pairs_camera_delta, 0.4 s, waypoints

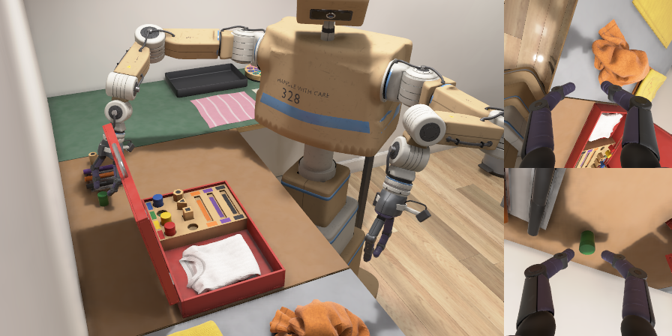R -440 58 1442, -25 94 23, 80 34 -49, 42, tips 0 -30 147, 0 29 147. L 272 191 1094, -28 94 21, -57 1 -82, 40, tips 0 28 146, 0 -28 147. Base. Camera 905, 1 -83 -55

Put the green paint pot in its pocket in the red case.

R: position x=-4 y=+19 z=+11 rotation rx=-0.1 ry=+0.0 rz=+0.0 thumb thumb_x=+0 thumb_y=+0 thumb_z=+0 index index_x=+0 index_y=+0 index_z=+0 | L: position x=+0 y=+0 z=+0 grip=+1 thumb thumb_x=+0 thumb_y=+0 thumb_z=+0 index index_x=+0 index_y=-1 index_z=+0 | base forward=+0 left=+0 turn_left=+0.0
